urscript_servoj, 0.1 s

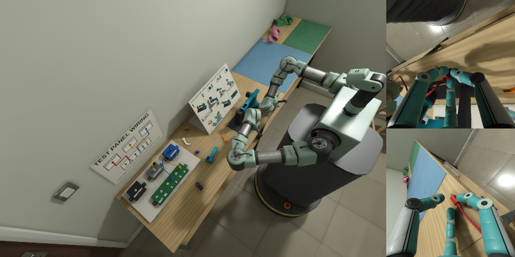R joints 91 6 -133 103 -144 135 136, 412 -228 847, 4 -85 -53, -2 53 -85, 28, tips 0 -22 146, 19 11 147, -19 11 146. L joints 73 44 -81 125 -129 95 146, 404 122 882, 3 -26 -97, -8 96 -26, 8, tips 0 8 147, 12 -6 149, -14 -7 149. Torso joints 351. Base. Camera 151 836 2069, 41 -34 -85, -76 -65 -10
servoj([1.5912, 0.1087, -2.3192, 1.8032, -2.5146, 2.3506, 2.3760]) # right
rq_move(205) # right
set_thumb([0.000, -0.022, 0.146]) # right
set_index([0.019, 0.011, 0.147]) # right
set_middle([-0.019, 0.011, 0.146]) # right
servoj([1.2813, 0.7689, -1.4224, 2.1794, -2.2554, 1.6563, 2.5443]) # left
rq_move(240) # left
set_thumb([0.000, 0.008, 0.147]) # left
set_index([0.012, -0.006, 0.149]) # left
set_middle([-0.014, -0.007, 0.149]) # left
set_torso([0.351])
set_base([0.000, 0.000, 0.0000])

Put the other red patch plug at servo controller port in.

servoj([1.5772, 0.1210, -2.3283, 1.8009, -2.5271, 2.3390, 2.3841]) # right
set_thumb([0.000, -0.022, 0.147]) # right
set_middle([-0.019, 0.012, 0.147]) # right
rq_move(255) # left
set_index([0.007, -0.006, 0.147]) # left
set_middle([-0.009, -0.007, 0.148]) # left
